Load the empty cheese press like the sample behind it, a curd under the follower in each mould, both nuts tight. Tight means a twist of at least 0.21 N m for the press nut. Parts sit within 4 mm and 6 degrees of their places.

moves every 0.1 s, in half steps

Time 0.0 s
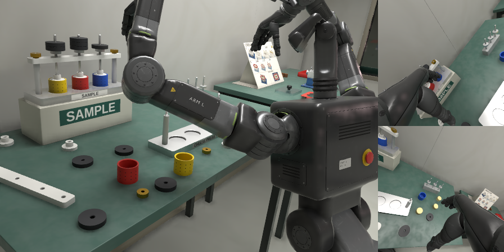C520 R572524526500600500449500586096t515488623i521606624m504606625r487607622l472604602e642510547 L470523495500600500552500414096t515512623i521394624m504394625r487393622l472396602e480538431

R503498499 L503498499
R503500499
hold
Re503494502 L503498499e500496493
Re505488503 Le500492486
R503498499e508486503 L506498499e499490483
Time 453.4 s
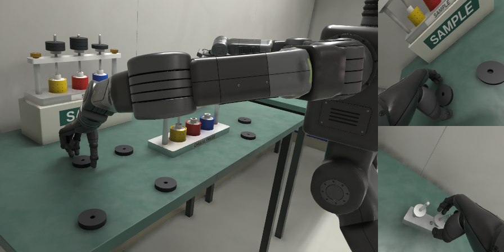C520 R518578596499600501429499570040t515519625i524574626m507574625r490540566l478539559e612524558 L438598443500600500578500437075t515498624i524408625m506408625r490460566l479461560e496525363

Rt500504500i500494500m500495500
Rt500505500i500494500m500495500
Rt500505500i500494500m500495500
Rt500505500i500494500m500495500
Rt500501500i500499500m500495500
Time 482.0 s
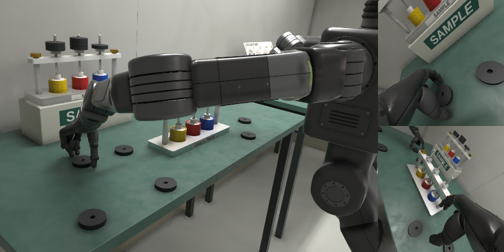C520 R565569522498600500400498506075t515502625i524592625m507592625r490540566l479539560e658519561 L438598443500600500578500437075t515498624i524408625m506408625r490460566l479461560e495525363

R512586482501484498500
R510582485500488500500
R510578488500490500500
R509566494e496522500
R507556497e494516501
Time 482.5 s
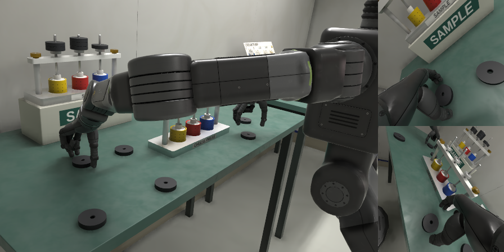C520 R567588519499600500400499496075t515502625i524592625m507592625r490540566l479539560e658527561 L438598443500600500578500437075t515498624i524408625m506408625r490460566l479461560e495525363

R502542501e496516500
R500532500
R501522498
R503514499
hold
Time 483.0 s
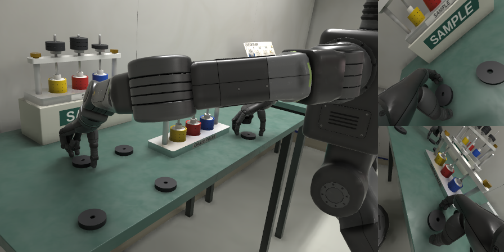C520 R568598519499600500400499496075t515502625i524592625m507592625r490540566l479539560e657531561 L438598443500600500578500437075t515498624i524408625m506408625r490460566l479461560e495526363

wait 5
R500498500
hold
hold
R499504497i500497500m500498500 L501502498502500501500t500497500i500502500m500502500
R500508496501500503500t500504500i500494500m500495500 L499504497t500493500i500505500m500505500
Ri500494500 L500504496501500503500i500505500
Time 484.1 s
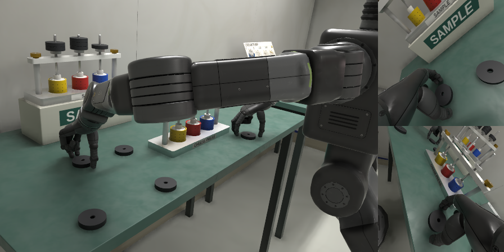C520 R567599518499600500400499496072t515502625i523589625m507590625r490540566l479539560e657532561 L438599443500600501578501437071t515496624i523410625m506410625r490460566l479461560e496526363

Ri500494500m500495500 L501500498t500494500i500505500m500505500
Rt500504500i500494500m500495500 Lt500495500i500505500m500505500
R500500500t500504500i500494500m500495500 Lt500495500i500505500m500505500
Rt500504500i500495500m500495500 Lt500496500i500505500m500505500
Rt500504500i500495500m500495500 Lt500496500i500505500m500505500
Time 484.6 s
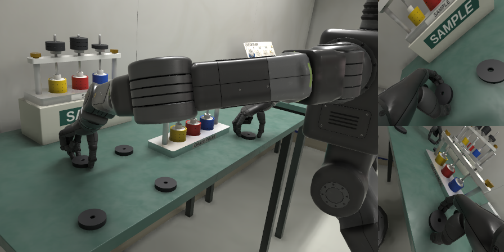C520 R567599518498600500400498496059t515507625i523580625m507582625r490540566l479539560e657532561 L438599443499600501578501437054t515487624i523418625m506418625r490460566l479461560e496526363

Rt500504500i500495500m500495500 Lt500496500i500505500m500505500
Rt500504500i500499500m500495500 Lt500500501i500501500m500501500
Rt500505500i500501500m500495500 Lt501492500i500503500m500503499r500500499l500500499
Rt500505500m500495500 Lt501484498i499506499m500506498r500500497l500500497
Rt500501500i500500501m500499500 Lt501479496i499509499m500509498l501500497
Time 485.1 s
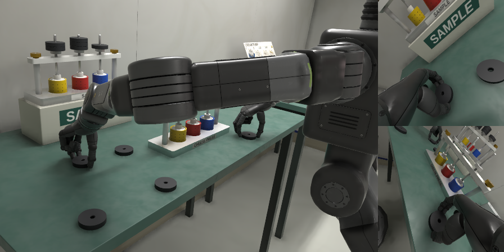C520 R567599518498600500400498496053t515509624i524578625m506576626r490540566l479539560e657532561 L438599443499600501578501437050t515486625i524420625m506420625r490460565l479461558e496526363

Rt501508500i500496500m500496499r500500499l500501499 Li499509499r500500497
R503500499t501516499i499492499m500493498r500500497l500500498 Lt501479496i499512499m500511498r500500497l501499497
Rt502522497i499490498m499490497l501500497
Rr500500497l501500497 Lr500500497l500500498
Rt502522497i499490498m500488497r500500497 Lr500500497l500500498
